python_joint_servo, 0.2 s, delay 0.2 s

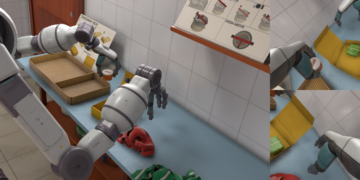R joints 33 30 -7 106 33 -81 -10, 702 -320 127, 5 -13 -99, 92 39 0, 90, tips 21 3 153, 30 113 154, 6 113 154. L joints 53 31 -46 111 33 -80 30, 677 37 163, 2 0 -100, -91 41 -2, 47, tips 22 -22 153, 30 -91 155, 6 -89 155. Torso joints 536. Base. Camera -148 -1115 893, 58 65 -50, 77 -63 8
right.servo_j([0.578, 0.517, -0.123, 1.846, 0.574, -1.417, -0.183])
right.gripper.move(0.090)
right.move_thumb(0.021, 0.003, 0.153)
right.move_index(0.030, 0.113, 0.154)
right.move_middle(0.006, 0.113, 0.154)
left.servo_j([0.933, 0.535, -0.811, 1.940, 0.572, -1.389, 0.515])
left.gripper.move(0.047)
left.move_thumb(0.022, -0.022, 0.153)
left.move_index(0.030, -0.091, 0.155)
left.move_middle(0.006, -0.089, 0.155)
torso.move(0.536)
base.move(0.000, 0.000, 0.000)

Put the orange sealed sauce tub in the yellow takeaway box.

right.servo_j([0.578, 0.517, -0.123, 1.845, 0.573, -1.416, -0.184])
left.servo_j([0.896, 0.437, -0.884, 2.033, 0.413, -1.525, 0.683])
left.gripper.move(0.032)
left.move_thumb(0.023, -0.036, 0.151)
left.move_index(0.030, -0.082, 0.153)
left.move_middle(0.006, -0.084, 0.153)
